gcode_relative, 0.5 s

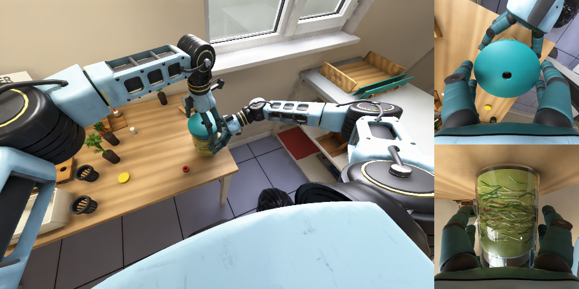R 460 -128 72, 5 92 -38, -100 5 0, 112, tips 19 -66 131, 19 65 131, -19 66 131, -19 -66 131. L 460 -112 169, 0 1 -100, -93 -36 0, 110, tips 19 64 132, 19 -63 133, -19 -64 132, -19 62 132. Base. Camera 119 -28 558, 50 -20 -84, -37 -93 0

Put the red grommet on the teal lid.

T1 G91 G1 X-3.5 Y-58.2 Z22.5 A0.2 B0.5 C-0.5 S111.7
T2 G91 G1 X-38.2 Y56.0 Z23.2 A-11.5 B-4.6 C0.4 S111.7
T2 M100 (thumb) -0.9 2.3 -1.1
T2 M100 (index) 0.0 -3.2 -2.2
T2 M100 (middle) 0.0 -3.0 -0.3
T2 M100 (ring) 0.0 3.2 -1.1
